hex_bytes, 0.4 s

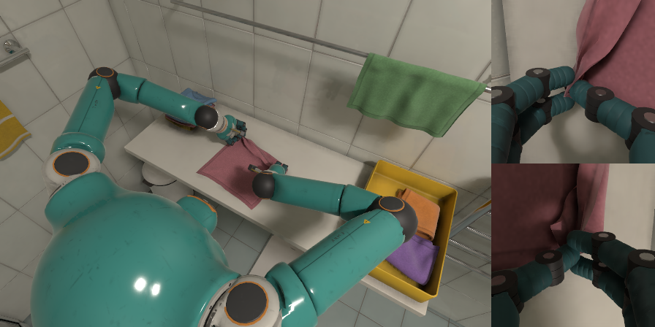R 95 782 551, 24 72 65, 40 -69 61, 0, tips 0 -3 143, 12 3 145, -12 4 145. L -40 772 731, 40 80 44, -44 59 -68, 0, tips 0 6 143, 12 -7 145, -12 -6 145. Base. Camera 1667, -2 79 61, 100 2 0

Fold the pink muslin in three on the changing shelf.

800800800800800800FFF8008008008007F38028007F38007F28D47B59547FF81AFFF800800800800800800800800800800800800
